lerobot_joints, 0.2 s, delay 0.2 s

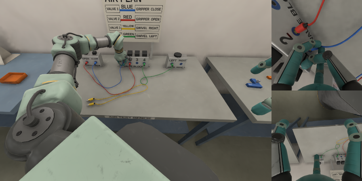R joints 122 30 -77 106 -106 139 122, 362 -122 385, 0 0 -100, 0 100 0, 142, tips 0 -82 147, 71 41 147, -71 41 147. L joints 93 61 -105 70 -121 77 -154, 583 553 61, 28 18 -94, -78 -53 -33, 21, tips 0 -28 102, 10 10 142, -7 11 141. Torso joints 310. Base. Head 36 49. Camera 84 46 541, 52 39 -76, 59 -80 0
{"right_j1.pos": 122.5, "right_j2.pos": 30.5, "right_j3.pos": -76.7, "right_j4.pos": 105.8, "right_j5.pos": -106.1, "right_j6.pos": 138.9, "right_j7.pos": 121.9, "right_grip.pos": 100, "right_thumb_x.pos": 0.0, "right_thumb_y.pos": -81.8, "right_thumb_z.pos": 146.7, "right_index_x.pos": 70.7, "right_index_y.pos": 40.8, "right_index_z.pos": 146.7, "right_middle_x.pos": -70.7, "right_middle_y.pos": 40.8, "right_middle_z.pos": 146.7, "left_j1.pos": 92.5, "left_j2.pos": 61.0, "left_j3.pos": -104.5, "left_j4.pos": 70.4, "left_j5.pos": -120.5, "left_j6.pos": 76.6, "left_j7.pos": -154.1, "left_grip.pos": 15, "left_thumb_x.pos": 0.0, "left_thumb_y.pos": -28.4, "left_thumb_z.pos": 102.3, "left_index_x.pos": 10.0, "left_index_y.pos": 10.3, "left_index_z.pos": 141.9, "left_middle_x.pos": -7.1, "left_middle_y.pos": 10.5, "left_middle_z.pos": 141.4, "t1.pos": 309.8, "forward.pos": 0.0, "left.pos": 0.0, "turn_left.pos": 0.0, "pan.pos": 36.5, "tilt.pos": 49.3}

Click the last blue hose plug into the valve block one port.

{"right_j1.pos": 122.6, "right_j2.pos": 30.5, "right_j3.pos": -76.7, "right_j4.pos": 105.9, "right_j5.pos": -106.0, "right_j6.pos": 138.8, "right_j7.pos": 122.1, "right_grip.pos": 100, "right_thumb_x.pos": 0.0, "right_thumb_y.pos": -81.8, "right_thumb_z.pos": 146.7, "right_index_x.pos": 70.7, "right_index_y.pos": 40.7, "right_index_z.pos": 146.8, "right_middle_x.pos": -70.7, "right_middle_y.pos": 40.7, "right_middle_z.pos": 146.8, "left_j1.pos": 94.6, "left_j2.pos": 63.5, "left_j3.pos": -107.4, "left_j4.pos": 77.1, "left_j5.pos": -122.3, "left_j6.pos": 75.7, "left_j7.pos": -149.0, "left_grip.pos": 10, "left_thumb_x.pos": 0.0, "left_thumb_y.pos": -28.3, "left_thumb_z.pos": 102.3, "left_index_x.pos": -5.8, "left_index_y.pos": 2.2, "left_index_z.pos": 137.3, "left_middle_x.pos": 10.6, "left_middle_y.pos": 0.7, "left_middle_z.pos": 135.7, "t1.pos": 309.7, "forward.pos": 0.2, "left.pos": 0.1, "turn_left.pos": 0.0, "pan.pos": 36.5, "tilt.pos": 49.3}
